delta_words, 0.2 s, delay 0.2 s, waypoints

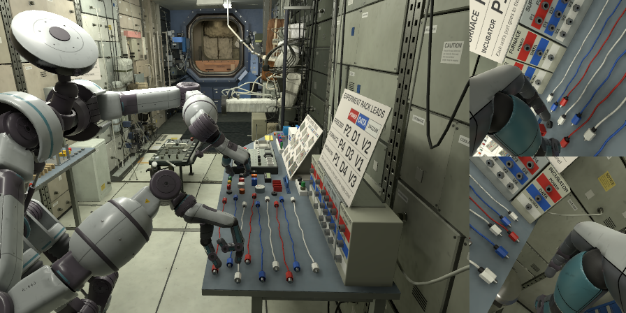R -24 532 729, 21 93 -29, 98 -22 1, 18, tips 21 31 153, 22 85 155, 9 55 93. L 11 481 1219, 8 88 47, -98 -1 18, 18, tips 21 -31 153, 23 -84 155, 8 -54 93. Base. Camera 653, 0 32 95, 100 1 0

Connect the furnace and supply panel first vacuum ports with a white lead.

R right 21 down 32 away 47 tipnear 15 cw 3 tipleft 9 open 1t500500500i500500501m500500500 L right 21 down 64 away 21 tipaway 7 ccw 2 tipright 2t500500500i500500500m500500501 B500501500
